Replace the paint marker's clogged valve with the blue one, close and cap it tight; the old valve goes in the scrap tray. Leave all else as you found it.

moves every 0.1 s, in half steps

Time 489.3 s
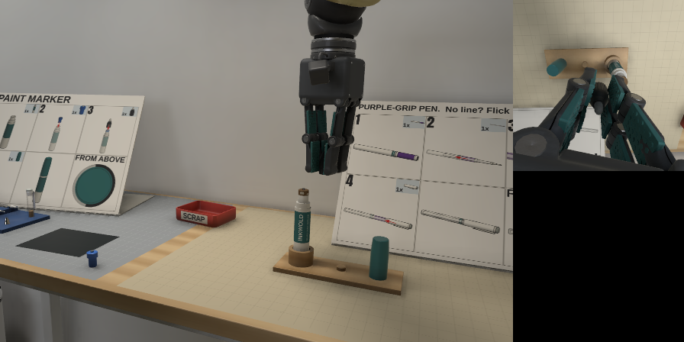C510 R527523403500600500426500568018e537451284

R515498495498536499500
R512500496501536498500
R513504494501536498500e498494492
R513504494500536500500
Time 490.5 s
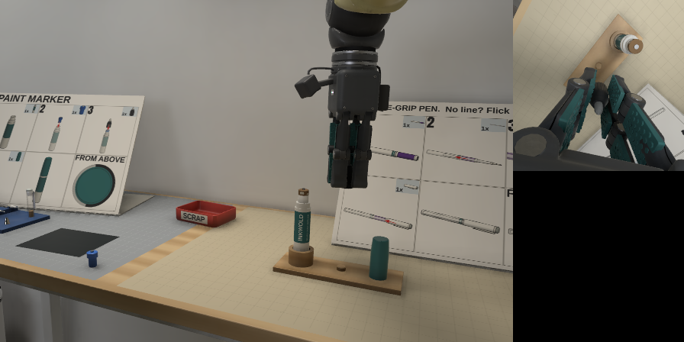C510 R534527400500600500503500600018e534445282

R503512499500534500500e496496502
R500512500500530500500
R500512500500528500500
R498510499500524500500
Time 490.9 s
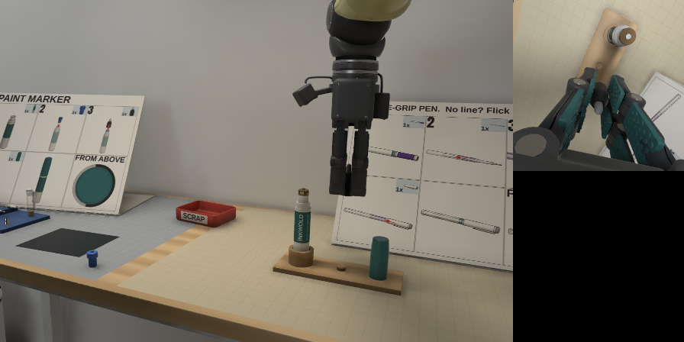C510 R534530400500600500523500597018e533444283

R497508501500520500500
R499506502500516500500
R497504501500512500500
R498502499500508500500
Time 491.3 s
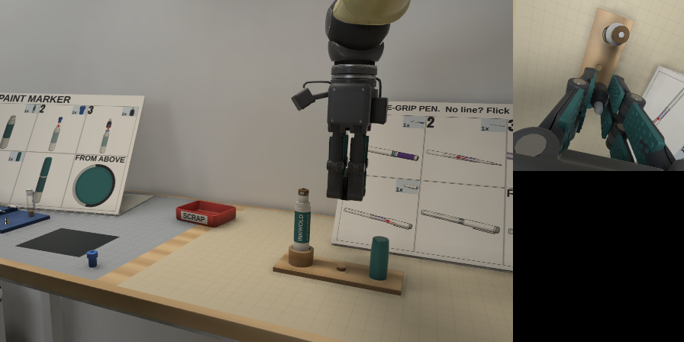C510 R533531400500600500536500593018e532442284

R498502499500504500500
R498514499500502500500e506508501
R500528500
R502542501
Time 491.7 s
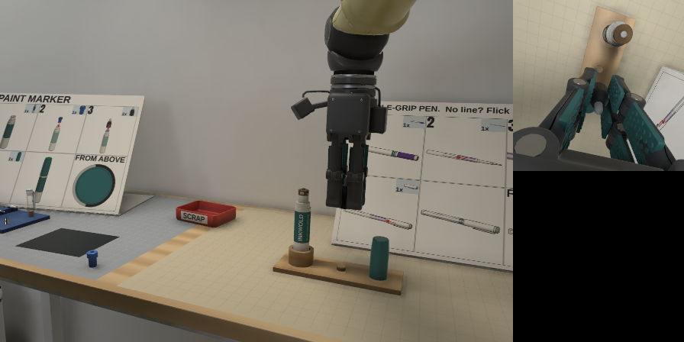C510 R534536400500600500538500593018e533444284

R501552503
R501556503e513524513
R500556500
R499550497
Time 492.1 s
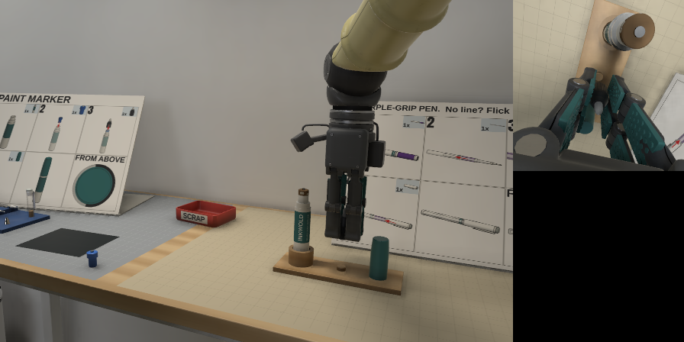C510 R534548400500600500538500593018e535448287

R498540499
R499524502
R499514502
R500508500
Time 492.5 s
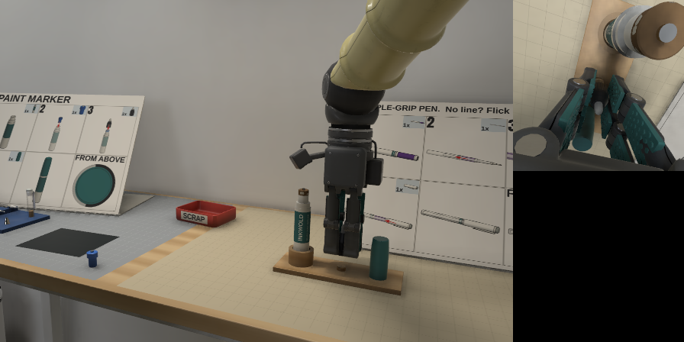C510 R533553400500600500538500593018e536450289

Re503506499
hold
hold
R498500499
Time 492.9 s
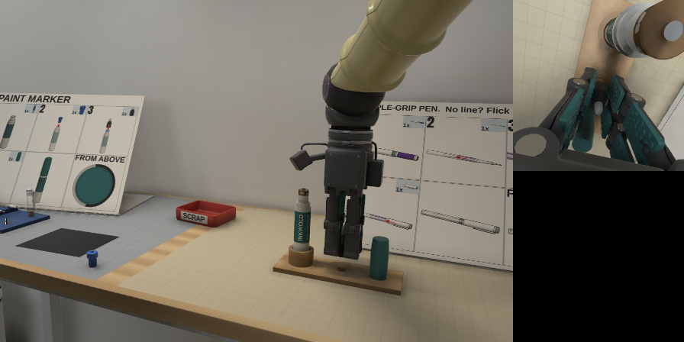C510 R534554400500600500538500593018e536451289

R498504499
R500510500
R500514500
R498514499
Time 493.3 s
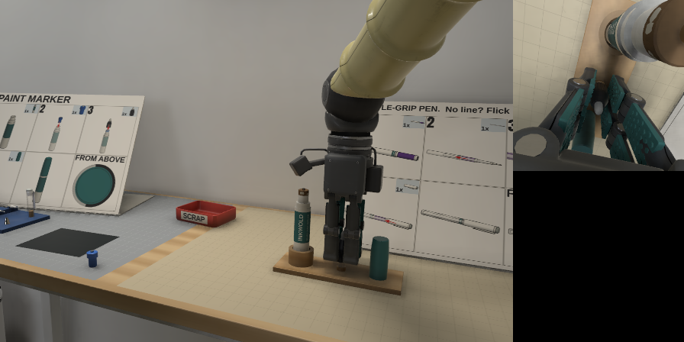C510 R533556400500600500538500593018e537451289

R498514499
R498516499
R500516500
R499510502
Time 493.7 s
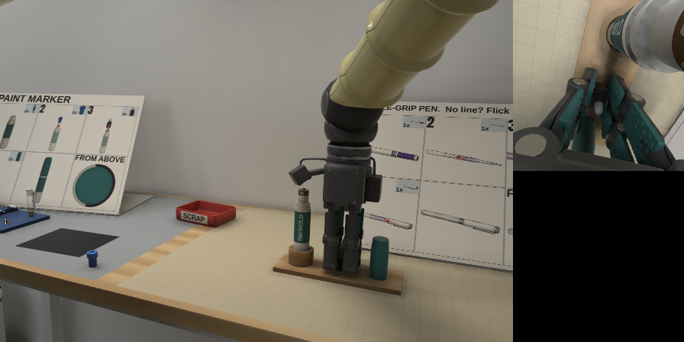C510 R533559400500600500538500593018e537453290

R499506502
hold
hold
R500502500500500500516
hold
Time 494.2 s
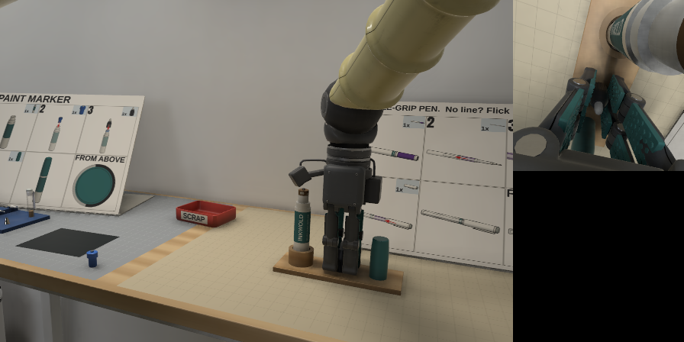C510 R533560400500600500538500593018e537453290

hold
hold
R497498501e503504499
R497494501
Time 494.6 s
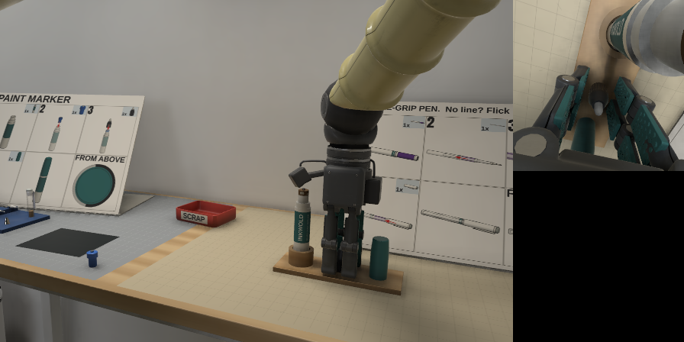C510 R533560400500600500538500593034e538453290

R500488500
R500478500
R500466500
R500452500
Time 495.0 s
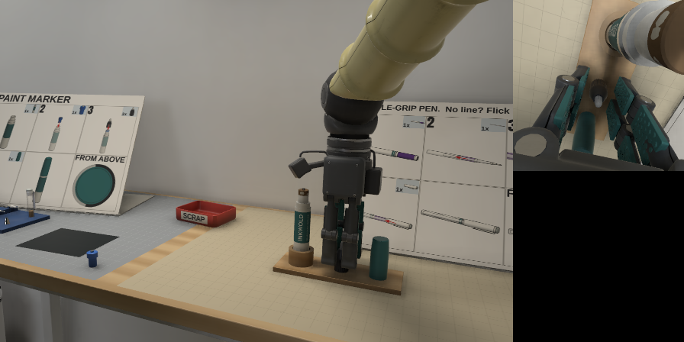C510 R533556400500600500538500593034e537451289

R499442502e491480488
R500436500
R500434500
R497432501e487478487
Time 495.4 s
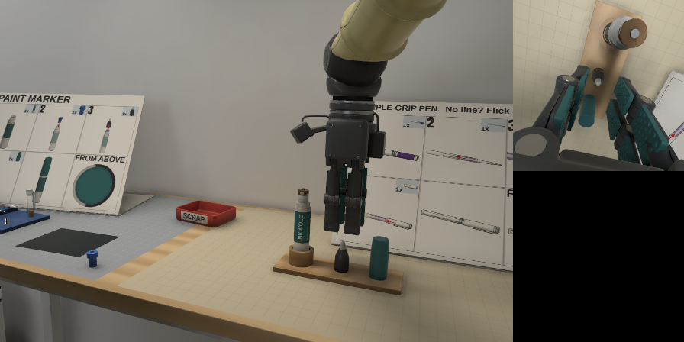C510 R533543400500600500538500593034e534446286

R495446501
R497476501
R499496502
hold
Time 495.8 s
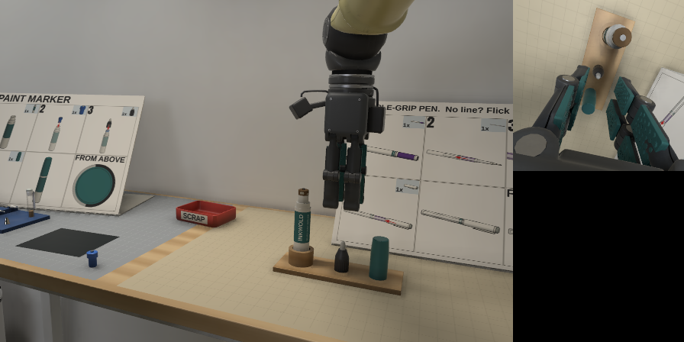C510 R533535400500600500538500593034e533444284

hold
R500498500500502500500
R500498500500506500500
R500496500500510500500
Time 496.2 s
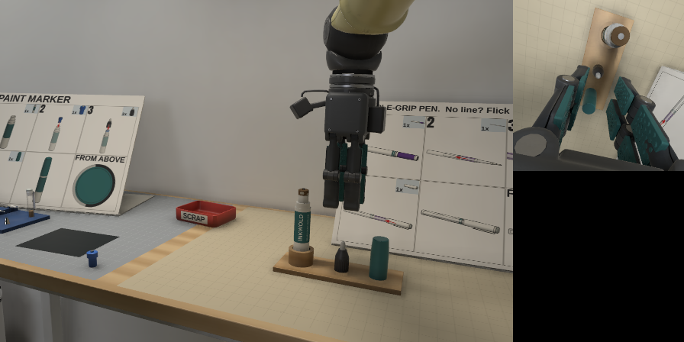C510 R533534400500600500540500592034e532443284

R500492500500514500500
R502490501500518500500
R500488500500522500500
R500484500498528499500e491486499
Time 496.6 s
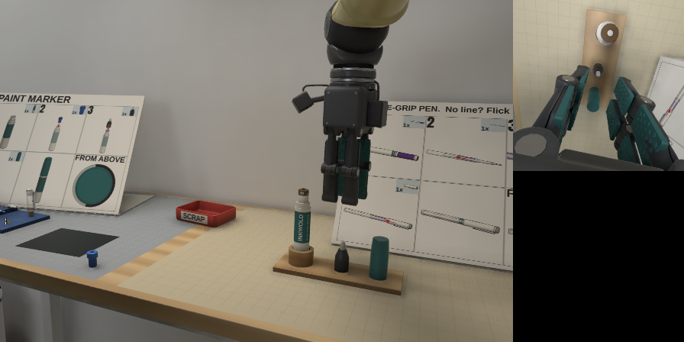C510 R533532400500600500552500586034e531441285

R500480500498534499500
R500480500500536500500
R497480501500536500500
R496480502500536500500
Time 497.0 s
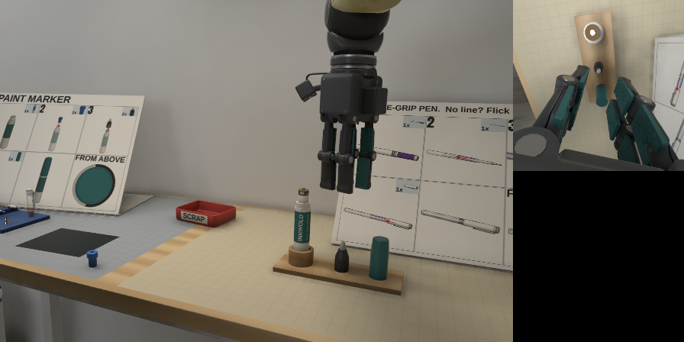C510 R533528400500600500575500566034e528436285

R495480504500536500500
R490482505500536500500e484480504
R488484504500536500500
R484490504500536500500
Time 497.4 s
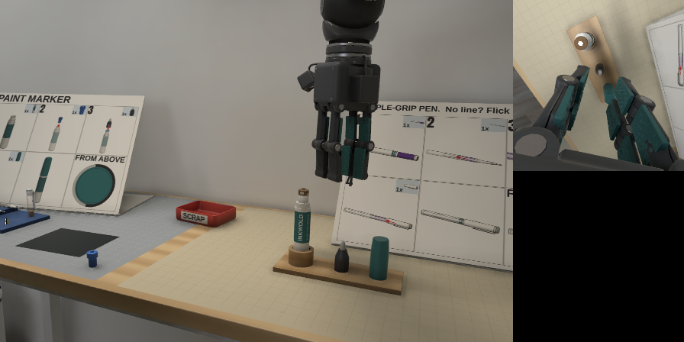C510 R531524401500600500590500543034e523431286

R481494505500536500500
R480496506500536500500
R481498507500536500500e480482514
R480500509500536500500
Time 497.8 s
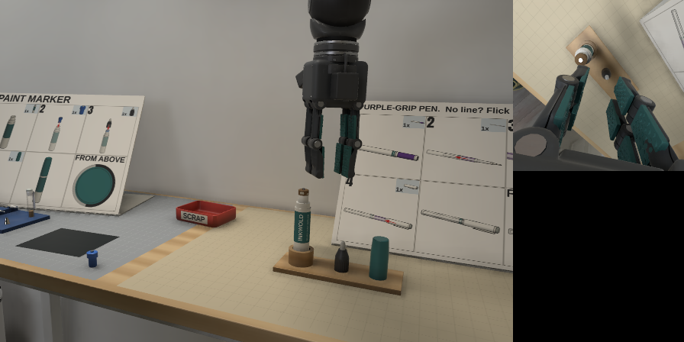C510 R527524402500600500598500519034e518426289

R480500509500536500500
R480498506500536500500
R480500506500536500500e477482514
R481498507500536500500
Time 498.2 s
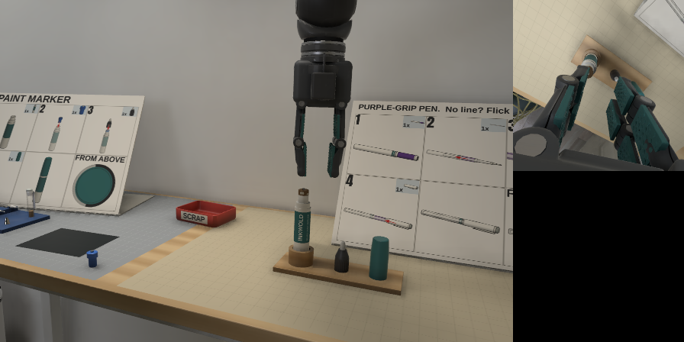C510 R522524404500600500599500488034e513422292

R481500507500534500500
R483500509500530500500
R486500508500524500500
R491500506500520500500e489492510
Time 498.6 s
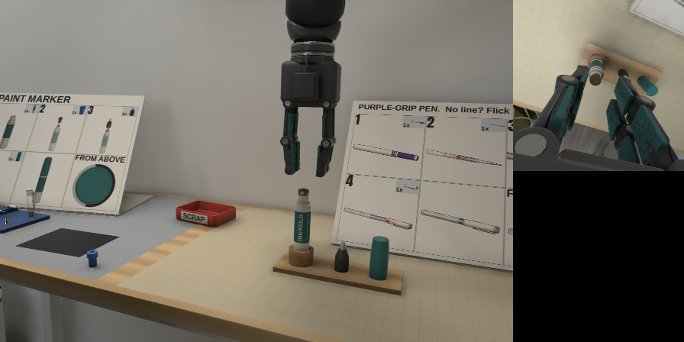C510 R519524406500600500594500467034e508418296

R492500502500516500500
R495500501500510500500
R496498502500506500500
hold
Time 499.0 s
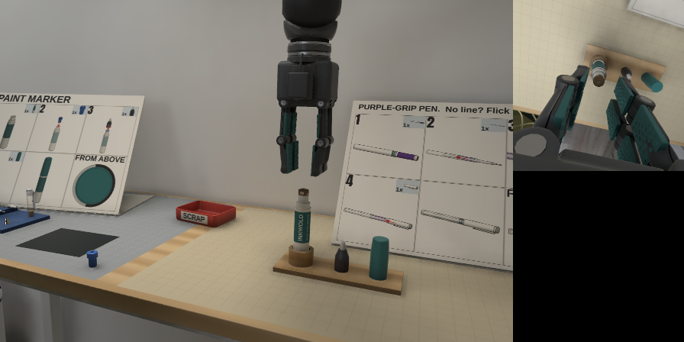C510 R518523406500600500592500460034e506417297

R500500500
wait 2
R500504500500500500503
R500510500500500500503
R499518502500500500496
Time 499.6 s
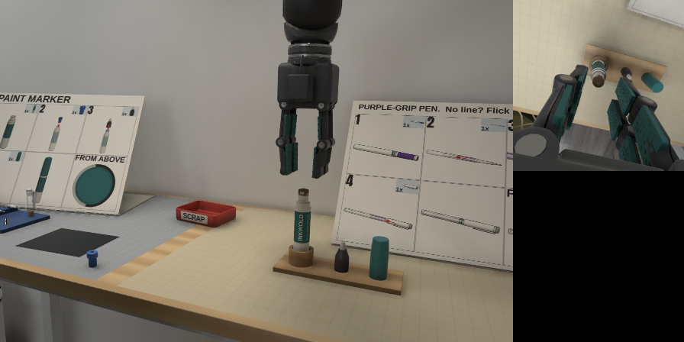C510 R518525406500600500592500460037e506417297

R499524502500500500493
R501526503
R503526502
R502520501
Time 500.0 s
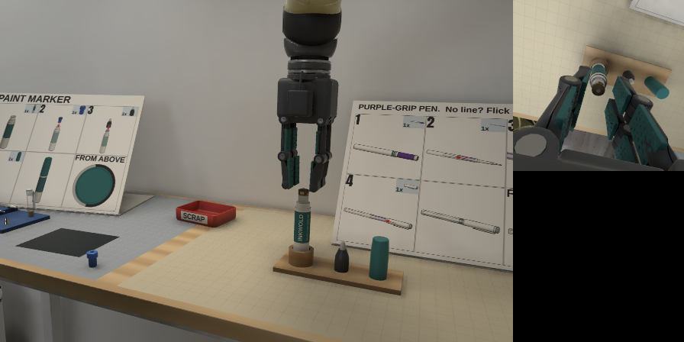C510 R518530407500600500592500460030e507419300

R500514500
R500508500
hold
hold
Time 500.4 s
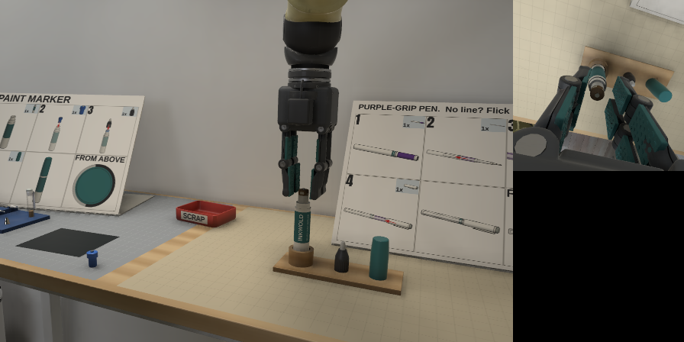C510 R519532407500600500592500460030e508419301

hold
R497500501500500500495
R496500500500500500470e504502498
hold
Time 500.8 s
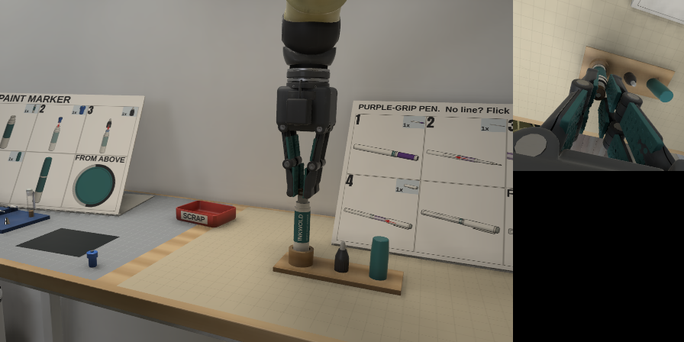C510 R518532407500600500592500460012e508419300

hold
hold
hold
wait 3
R497500501499500497500
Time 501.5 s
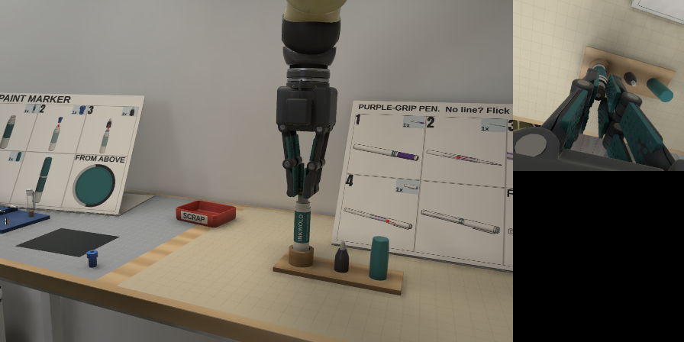C510 R518532407500600500592500460012e508419300

R493500503497500493500
R490498505496500491500
R488498504495500490500
R489500503496500491500
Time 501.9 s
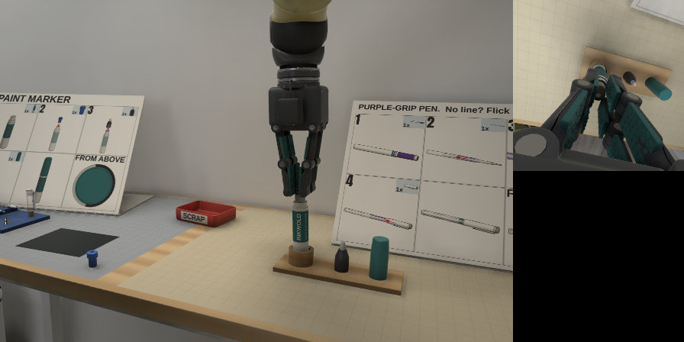C510 R516532407506600497591493460012e503416304

R491500504497500493500
R492500502498500496500
R491500504499500497500
R491498504
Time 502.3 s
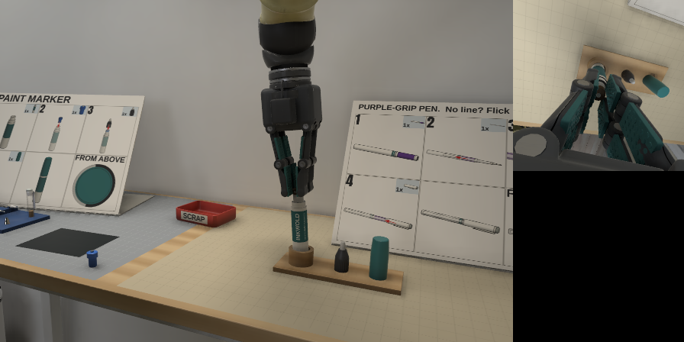C510 R516532408510599495591489460012e499414307

R491496504
R492494502
R492490502
R491490504
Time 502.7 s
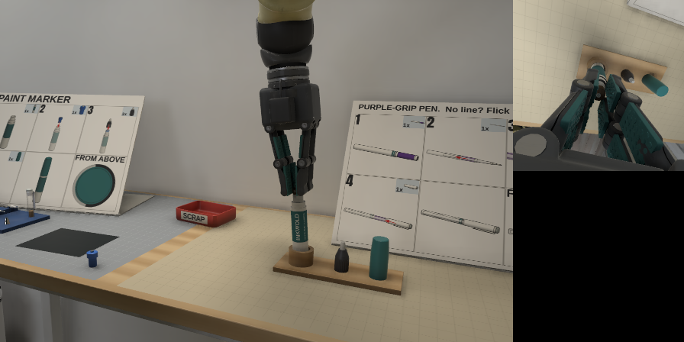C510 R515532407511599495591488460011e499414307

R491492504
hold
hold
hold
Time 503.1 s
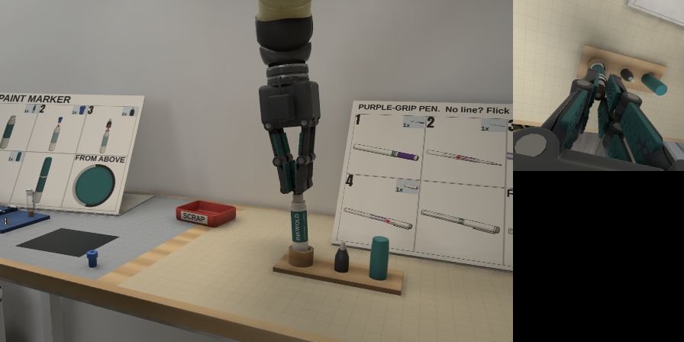C510 R515531407512599495591487460011e498414307

R493494503
R495492504
R496490502501500505500
R497492501
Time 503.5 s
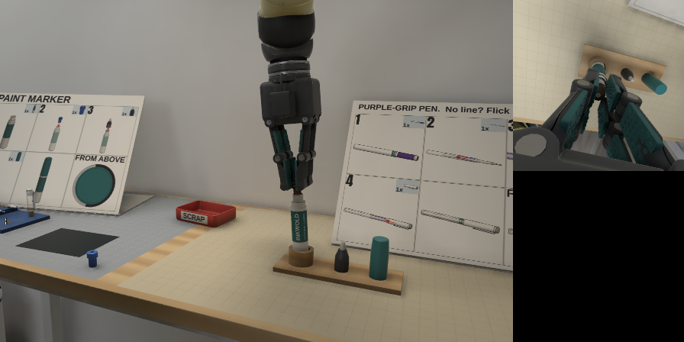C510 R515530408510599495591489460011e499414306

R499492502502500504500
R499492502
R501492503502500504500
R502492501
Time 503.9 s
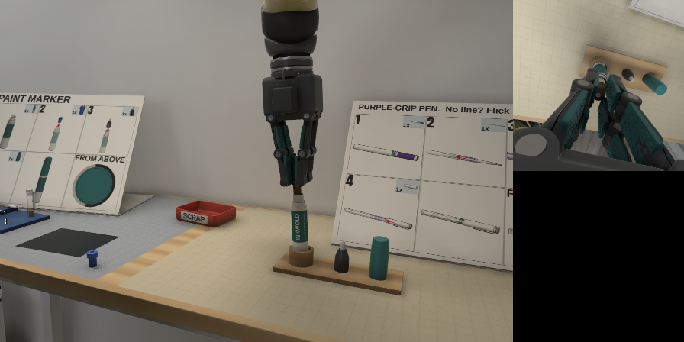C510 R515528408507600496591492460011e500414304

R503496499
R500498500502500501500
R500500500
hold
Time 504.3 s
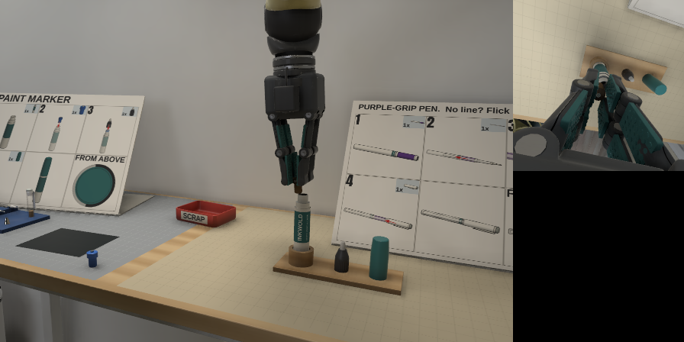C510 R516528408507600497591493460011e501414303

hold
R498492503
R494486506e500502500
R488478516
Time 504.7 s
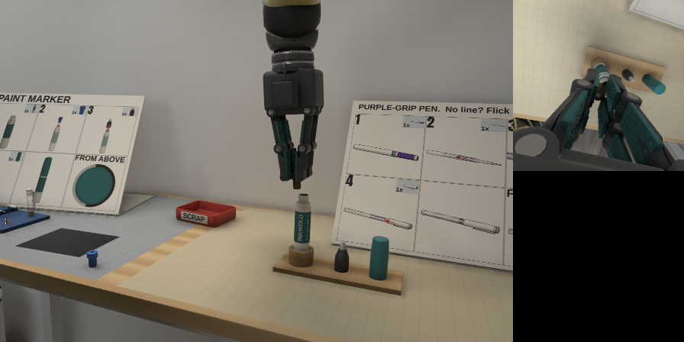C510 R515526408507600497591493460011e501414303

R482476526499502502500
R467486543
R453502558502502501500
R449514570502504501500e481512563
